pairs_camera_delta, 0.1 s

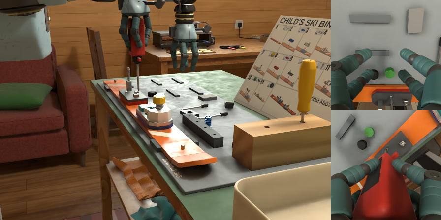R -85 -199 1058, 1 94 33, -40 30 -86, 15, tips 20 -15 128, 19 16 128, -19 17 129, -19 -19 130. L 60 -144 1152, 0 95 30, 34 28 -90, 39, tips 19 28 131, 19 -28 131, -19 -28 131, -19 28 131. Base. Camera 1140, 0 -95 -30

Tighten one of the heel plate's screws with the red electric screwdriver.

R: position x=+1 y=+8 z=+2 rotation rx=-0.3 ry=-0.1 rz=+0.0 grip=-15 thumb thumb_x=-2 thumb_y=+24 thumb_z=-12 index index_x=+0 index_y=-36 index_z=-24 middle middle_x=+0 middle_y=-39 middle_z=-26 ring ring_x=+0 ring_y=+41 ring_z=-27 | L: position x=+1 y=+0 z=+0 grip=+1 thumb thumb_x=+0 thumb_y=+0 thumb_z=+0 index index_x=+0 index_y=-1 index_z=+0 middle middle_x=+0 middle_y=+0 middle_z=+0 ring ring_x=+0 ring_y=+0 ring_z=+0 | base forward=+0 left=+0 turn_left=+0.0
